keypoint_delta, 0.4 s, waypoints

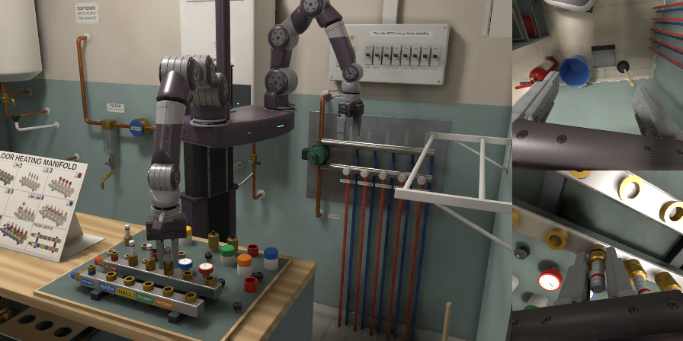R -218 551 1073, 0 100 0, -98 0 -17, 23. L 340 351 1690, 0 100 0, 65 0 76, 94. Base. Camera 1505, 0 28 96, 100 0 0

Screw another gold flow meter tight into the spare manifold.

R499500500513501503489501499 L500500500 B500500500
